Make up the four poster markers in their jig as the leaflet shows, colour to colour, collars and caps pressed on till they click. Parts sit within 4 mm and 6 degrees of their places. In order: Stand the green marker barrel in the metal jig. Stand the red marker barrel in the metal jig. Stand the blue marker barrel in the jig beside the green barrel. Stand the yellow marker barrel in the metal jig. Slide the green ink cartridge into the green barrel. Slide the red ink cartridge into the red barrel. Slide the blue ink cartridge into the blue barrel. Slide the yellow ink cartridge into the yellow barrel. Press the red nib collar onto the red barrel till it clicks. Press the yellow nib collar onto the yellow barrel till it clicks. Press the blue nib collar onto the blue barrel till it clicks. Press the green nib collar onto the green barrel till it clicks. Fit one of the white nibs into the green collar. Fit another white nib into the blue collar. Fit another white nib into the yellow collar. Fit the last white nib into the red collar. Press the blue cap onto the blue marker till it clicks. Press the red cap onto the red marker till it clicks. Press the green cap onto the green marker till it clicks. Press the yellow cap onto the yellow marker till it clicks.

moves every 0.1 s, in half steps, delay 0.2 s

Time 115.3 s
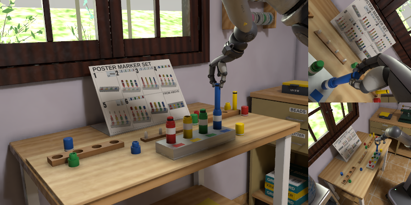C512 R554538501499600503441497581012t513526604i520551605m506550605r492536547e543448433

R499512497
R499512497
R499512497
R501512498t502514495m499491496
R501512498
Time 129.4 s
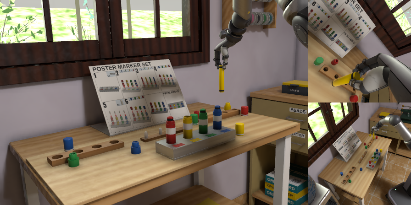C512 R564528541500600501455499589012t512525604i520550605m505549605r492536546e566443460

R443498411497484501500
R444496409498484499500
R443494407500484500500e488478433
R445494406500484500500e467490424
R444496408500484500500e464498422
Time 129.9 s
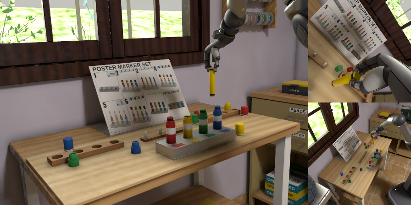C512 R552527521500600500445500584011t512525604i520550605m505549605r492536546e564436447

R444498409500486500500e471498426
R442496413499486502500e485496429
R445494415497486501500e491494432
R447498416497486501500e494498434
R450500419500488500500e497500437
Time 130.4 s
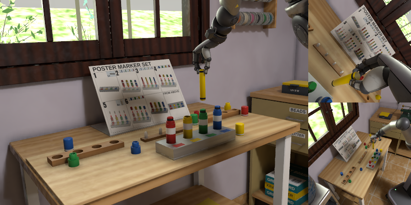C512 R541527503500600501437499578011t512525604i520550605m505549605r492536546e559434430

R454500428500492500500e498502443
R463502438
R467508447e499502463
R475516457e496504478
R483522473e487510491
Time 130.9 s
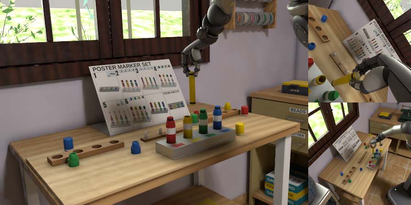C512 R529527485500600500430500572011t512525604i520550605m505549605r492536546e558434416

R491524486e481514497
R496520495500498500500
R498514499
Rt501514496i499493498
hold
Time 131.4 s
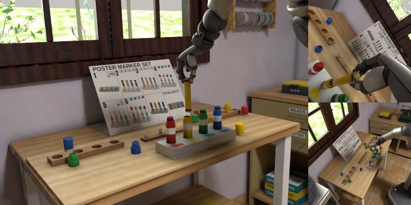C512 R525531480500600500430500572011t512525604i520550605m505549605r492536546e555436413

hold
hold
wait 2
R503498499
hold
hold
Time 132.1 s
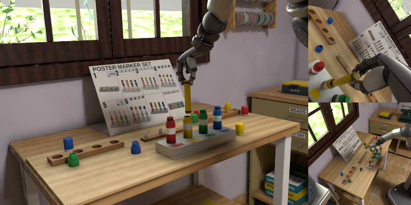C512 R525532480500600500430500571011t512525604i520550605m505549605r492536546e554437413

hold
R502500496
R500504496501500503500
R499510497503500504500
R499512497t502514496i498493497
R498514499
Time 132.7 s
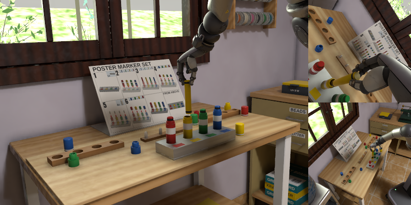C512 R526532480499600500430500571011t512525604i520550605m505549605r492536546e554437413

R498512499
R498512499
R501512498
R502512496
R502512496
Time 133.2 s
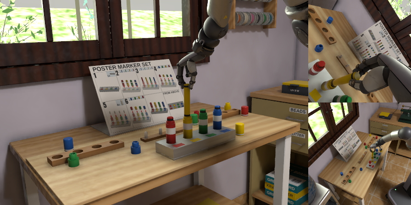C512 R525535480498600501430498571012t512525604i519550605m505549605r492536546e550440413

R502512496
R502512496
R502512496
R501510498
R501512498
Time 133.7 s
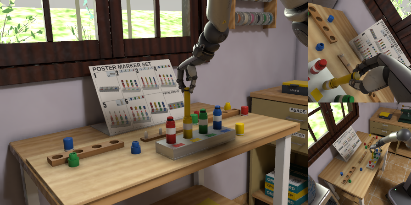C512 R525539480498600501430498571012t512525604i519550605m505549605r492536546e547443413

R500512500
R501512498
R501512498
R501512498
R501510498
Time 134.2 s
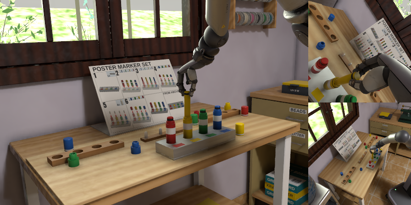C512 R525541480498600501430498571012t512525604i519550605m505549605r492536546e544446413

R501510498
R501512498
R501512498
R501514498
R501512498
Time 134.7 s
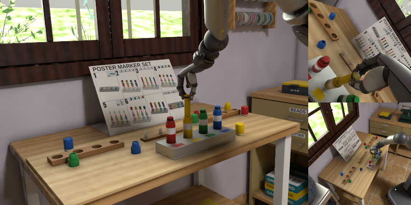C512 R525544480498600501430498571012t512525604i519550605m505549605r492536546e542448413

R499512497
R499512497
R499514497
R501514498
R502514496
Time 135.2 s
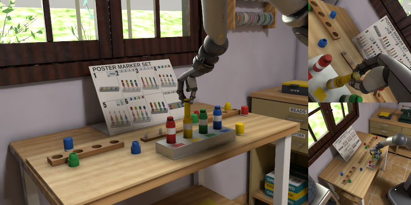C512 R525547480498600501430498571012t512525604i519550605m505549605r492536546e539451414

R501512498
R501512498
R501512498
R500510496
R500510496
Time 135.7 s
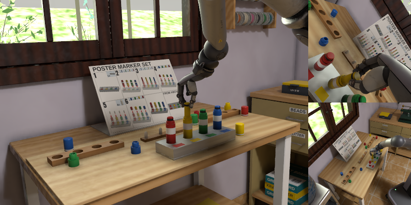C512 R525551480498600501430498571012t512525604i519550605m505549605r492536546e537455414

R502510496
R503510499
R501508498e495506506
R499510497e495506504
R500510496e494510503
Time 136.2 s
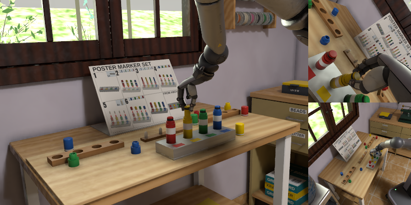C512 R525553480498600501430498571012t513525604i519550605m505549605r492536546e536457414

R501512498e493512501
R501512498e493514501
R501512498e494514503
R501508498e495510502
Rt500515495e497504501
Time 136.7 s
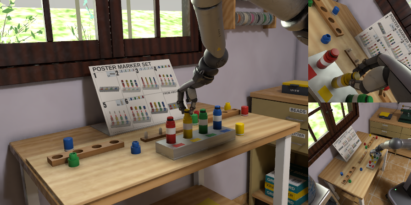C512 R525556480498600501430498571012t513525604i519550605m505549605r492536546e534459415

hold
hold
Rt500509498i499496499m500495498
Rt500501500i500499500m500499500
Rt500499500i500501500m500501500
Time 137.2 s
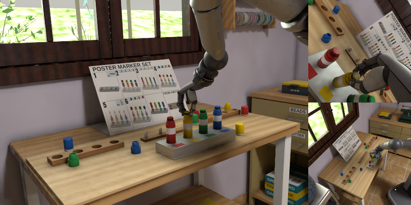C512 R525557480498600501430498571011t512525604i519550605m505549605r492536546e534461415

Rt500498500i500503500m500503500
Rt500497500i500504500m500504500
Rt501494500i500507500m500509500r500499501
Rt501491500i500510500m500512500r500499504
Rt501494500i500509500r500499505
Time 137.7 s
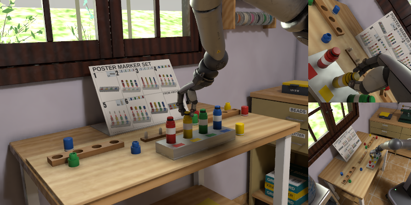C512 R525557480498600501430498571016t512523605i520552605m505551605r492536546e534461415

Rt500497500r500500505
Rr500499505
hold
Rr500499503
hold
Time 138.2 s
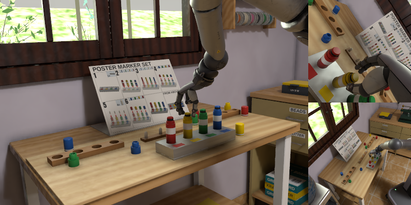C512 R525557480498600501430498571036t513515605i520563605m505563605r492535552e534461415

hold
R502486496
R504472497
R503456508
R505450525t500496500i500504500m500504500
R511462556500504500500t500494500i500506500m500506500
